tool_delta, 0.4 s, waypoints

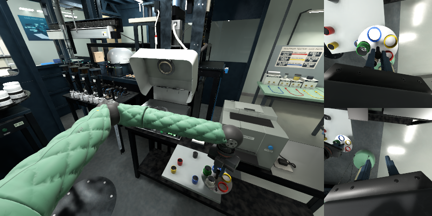R 527 246 296, -1 100 0, 99 1 -12, 41. L 256 527 368, 1 100 0, 68 -1 -74, 17. Base. Head 2 28. Camera 1419, 0 47 88, 100 0 0

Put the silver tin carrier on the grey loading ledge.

R498499499500500500500 L499501499500500500484 B558500501 E500501
